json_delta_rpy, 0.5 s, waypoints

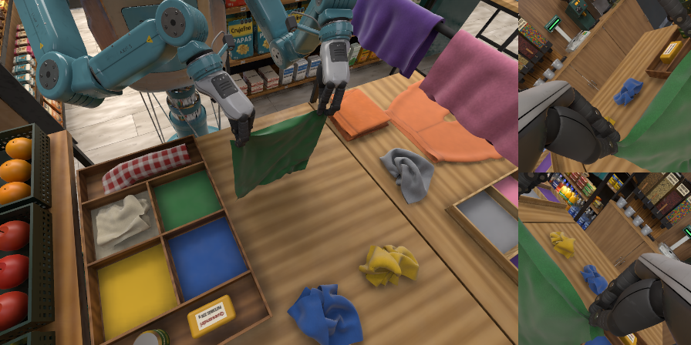R 587 46 1000, 17 4 -99, 95 25 17, 0, tips 15 39 125, 21 47 125, 4 46 125. L 589 246 1012, 16 -5 -99, -94 30 -17, 0, tips 12 -40 124, 21 -47 125, 5 -49 124. Base. Camera 889 -71 1379, -47 26 -85, 42 91 4

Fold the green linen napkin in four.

{"right": {"position": {"x": -9.2, "y": 1.6, "z": -26.3}, "rotation": {"roll": -0.3, "pitch": 0.4, "yaw": -0.5}, "thumb": {"thumb_x": 3.4, "thumb_y": 27.7, "thumb_z": -12.6}, "index": {"index_x": -2.3, "index_y": -16.4, "index_z": -8.3}, "middle": {"middle_x": 1.8, "middle_y": -8.3, "middle_z": -4.7}}, "left": {"position": {"x": -10.5, "y": 2.6, "z": -28.4}, "rotation": {"roll": 0.2, "pitch": 0.7, "yaw": 1.7}, "thumb": {"thumb_x": 6.9, "thumb_y": -26.4, "thumb_z": -11.4}, "index": {"index_x": -2.4, "index_y": 16.5, "index_z": -7.9}, "middle": {"middle_x": 0.2, "middle_y": 7.1, "middle_z": -3.6}}, "base": {"forward": 0.0, "left": 0.1, "turn_left": 0.0}}
